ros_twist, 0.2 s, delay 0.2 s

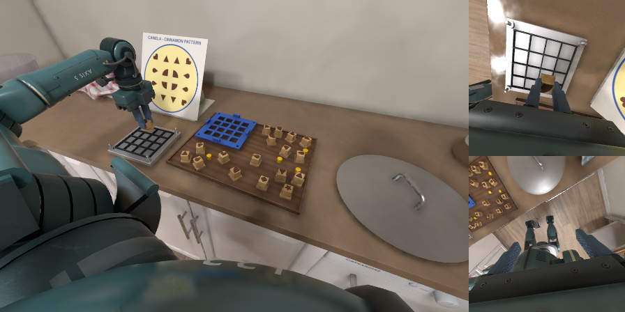R 324 -140 1361, 0 0 -100, 0 -100 0, 110. L 334 592 998, 0 0 -100, 96 27 0, 22. Base. Head 37 44. Camera 95 49 1346, 57 43 -70, 60 -80 0

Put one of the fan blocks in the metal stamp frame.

right_twist: {linear: {x: 0.000, y: 0.000, z: 0.000}, angular: {x: 0.00, y: 0.00, z: 0.00}}
right_gripper: {position: 0.110}
left_twist: {linear: {x: 0.000, y: -0.006, z: -0.021}, angular: {x: 0.00, y: 0.00, z: 0.00}}
left_gripper: {position: 0.013}
cmd_vel: {linear: {x: 0.000, y: 0.000}, angular: {z: 0.00}}
head: {pan: 0.00, tilt: 0.00}
